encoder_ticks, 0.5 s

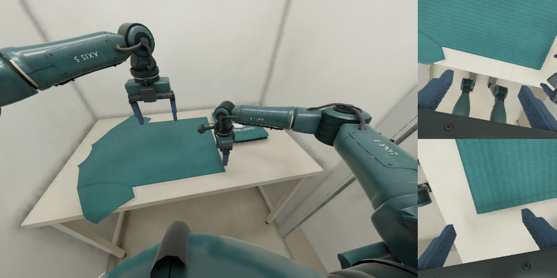R joints 83 32 -94 85 -95 82 -37, 513 -150 99, 0 0 -100, 100 0 0, 96. L joints 105 18 -91 73 -77 98 -123, 523 71 303, 0 0 -100, 2 -100 0, 95. Torso joints 412. Base. Head -11 41. Camera 112 -16 548, 74 -14 -65, -19 -98 0
2992,2413,977,3014,967,2977,1632,96,3244,2254,1016,2880,1167,3162,647,95,412,0,0,2048,1923,2513

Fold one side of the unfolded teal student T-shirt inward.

2983,2412,973,3012,960,2968,1633,45,3207,2376,986,3021,1138,3108,843,45,412,0,0,2048,1923,2513
